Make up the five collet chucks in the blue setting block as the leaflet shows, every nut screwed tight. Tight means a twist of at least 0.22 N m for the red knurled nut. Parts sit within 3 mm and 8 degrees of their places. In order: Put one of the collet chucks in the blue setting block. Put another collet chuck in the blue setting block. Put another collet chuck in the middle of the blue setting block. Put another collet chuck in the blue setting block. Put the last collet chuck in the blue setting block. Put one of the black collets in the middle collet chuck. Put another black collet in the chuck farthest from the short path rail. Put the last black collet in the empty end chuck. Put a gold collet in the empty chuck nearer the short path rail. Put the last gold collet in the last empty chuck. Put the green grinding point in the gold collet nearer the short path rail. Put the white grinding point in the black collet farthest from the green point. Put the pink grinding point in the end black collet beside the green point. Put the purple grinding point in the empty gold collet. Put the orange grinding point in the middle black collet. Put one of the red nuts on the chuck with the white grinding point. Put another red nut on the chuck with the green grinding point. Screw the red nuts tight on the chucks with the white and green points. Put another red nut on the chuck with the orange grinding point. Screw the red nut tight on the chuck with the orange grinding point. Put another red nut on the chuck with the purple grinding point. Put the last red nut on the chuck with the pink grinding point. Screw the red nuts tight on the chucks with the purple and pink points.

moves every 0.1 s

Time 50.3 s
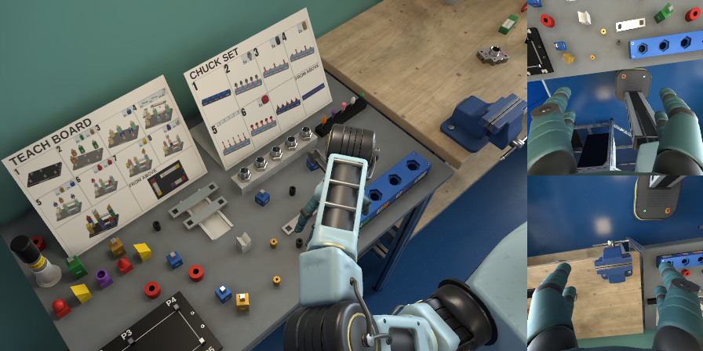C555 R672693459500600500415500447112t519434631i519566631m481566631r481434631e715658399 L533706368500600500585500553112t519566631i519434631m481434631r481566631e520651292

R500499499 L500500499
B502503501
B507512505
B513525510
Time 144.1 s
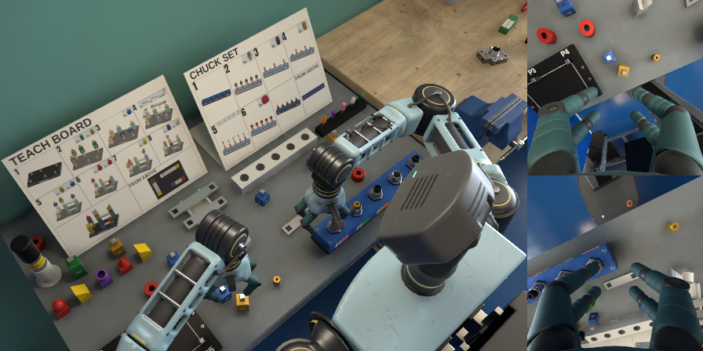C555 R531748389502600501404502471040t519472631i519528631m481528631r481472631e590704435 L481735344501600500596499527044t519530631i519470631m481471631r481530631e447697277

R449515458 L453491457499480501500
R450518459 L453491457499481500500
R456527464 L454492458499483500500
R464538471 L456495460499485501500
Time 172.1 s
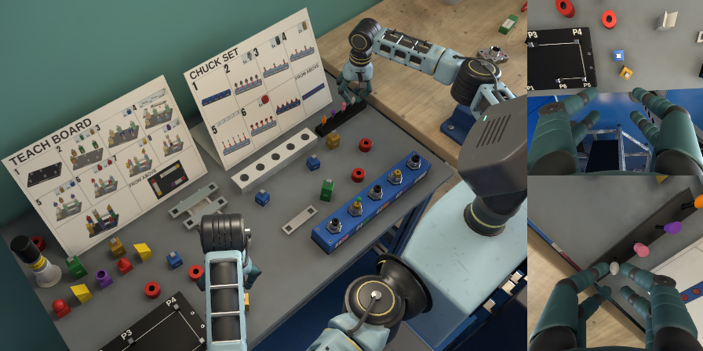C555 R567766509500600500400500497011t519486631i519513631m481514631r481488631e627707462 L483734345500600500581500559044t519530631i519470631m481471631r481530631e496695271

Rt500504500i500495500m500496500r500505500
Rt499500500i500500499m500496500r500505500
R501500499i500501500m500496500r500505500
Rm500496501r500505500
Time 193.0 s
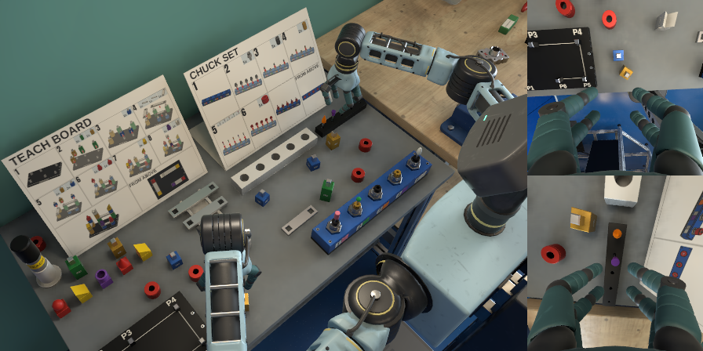C555 R555760496500600499427501569032t518476631i519524631m481524631r481476631e624705461 L483734345500600500581500559044t519530631i519470631m481471631r481530631e496695271

hold
R500505499t500505500i500495500m500496500r500505500
R500510499501500500500
R500514499t500505500i500495500m500496500
R501513500t500505500i500495500m500496500r500505500
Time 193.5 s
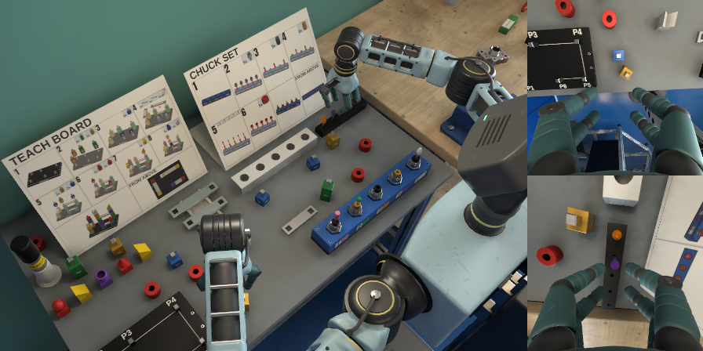C555 R555763496500600500427500569023t518481631i519520631m481520631r481480631e623706461 L483734345500600500581500559044t519530631i519470631m481471631r481530631e496695271

R501509500t500505500i500495500m500496500r500505500
Rt500505500i500495500m500496500
Rt500505500i500495500m500496500r500505500
Rt500505500i500495500m500496500r500505500
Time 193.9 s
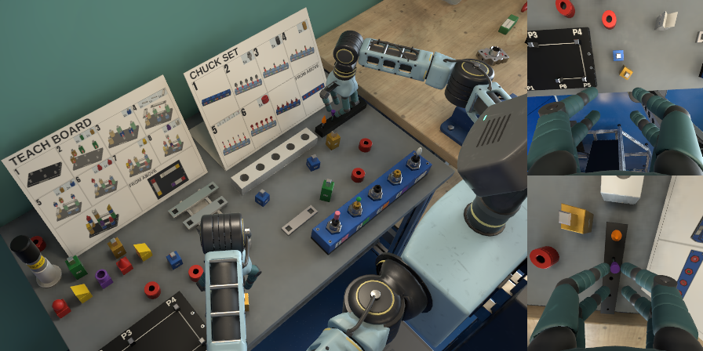C555 R555765496500600500427500569012t518487631i519515631m481516631r481485631e623707461 L483734345500600500581500559044t519530631i519470631m481471631r481530631e496695271

Rt500505500i500495500m500496500
Rt501500500i500500499m500496500r500505500
Ri500500499m500496500r500505500
Rt500499499m500496500
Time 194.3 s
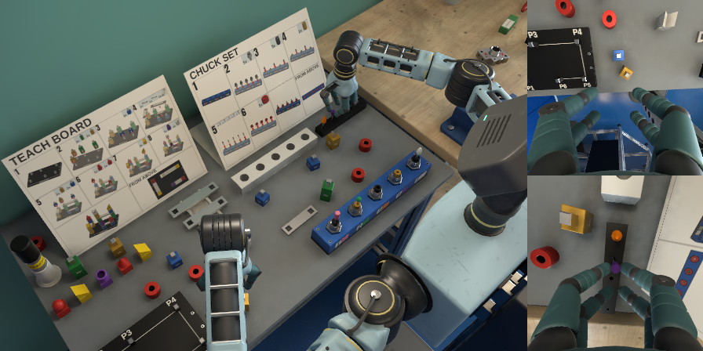C555 R555765496500600500427500569011t519487632i519514631m481512631r481491631e623707461 L483734345500600500581500559044t519530631i519470631m481471631r481530631e496695271

Rm500496500r500505500
Rm500496500
Rm500496500
Rt500501499i500498499m500499499r500502499
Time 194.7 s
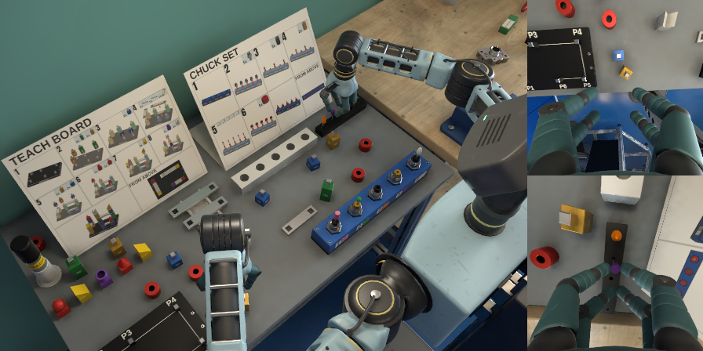C555 R555765496500600500427500569011t518487631i519514631m481508631r481494631e623707461 L483734345500600500581500559044t519530631i519470631m481471631r481530631e496695271

Rt500505498i500493497m500494497r500507496
Rt500508497i500488495m500489494r500512494
Rt500509497i500487495m500488494r500513493
Rr500512494
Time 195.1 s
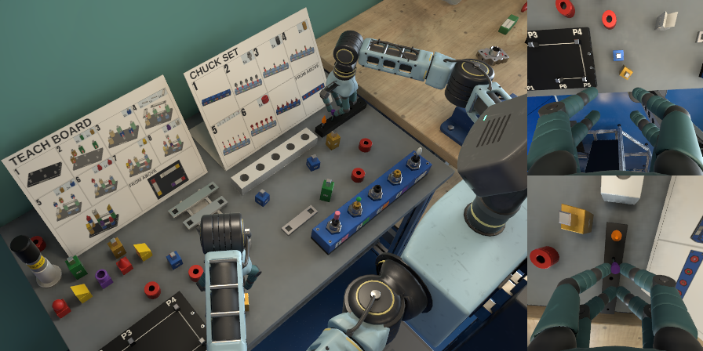C555 R555765496500600500427500569008t518489630i519512630m481507630r481496630e623707461 L483734345500600500581500559044t519530631i519470631m481471631r481530631e496695271

Rt500507497
R501498499
R501490499
R502480499
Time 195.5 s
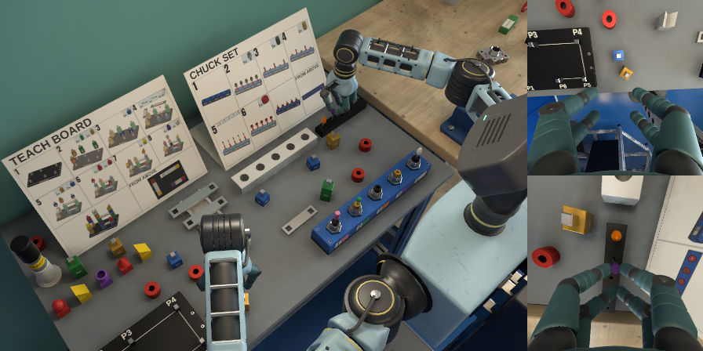C555 R555763496500600500427500569007t518489630i519512630m481507630r481496630e623707461 L483734345500600500581500559044t519530631i519470631m481471631r481530631e496695271

R504465497
R507455492
R514452481
R522458470e530485504
